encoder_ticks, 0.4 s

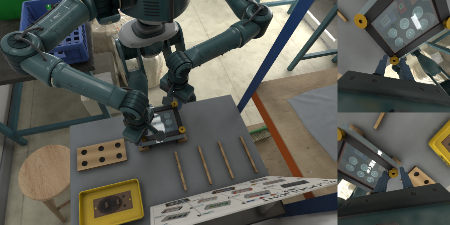R joints 98 52 -109 99 -87 77 7, 472 -263 78, 0 1 -100, 62 -78 -1, 33. L joints 87 -2 -95 84 -93 85 23, 398 -97 79, 0 0 -100, -89 -46 0, 33. Torso joints 375. Base. Camera 759 -321 738, -44 24 -86, 44 90 3
3165,2638,809,3177,1063,2920,2133,33,3039,2029,972,3009,995,3016,2315,33,375,0,0,2048

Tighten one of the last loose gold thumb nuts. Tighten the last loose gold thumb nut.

3159,2639,817,3175,1063,2924,1507,33,3030,2031,981,3007,990,3023,2882,33,376,0,0,2048
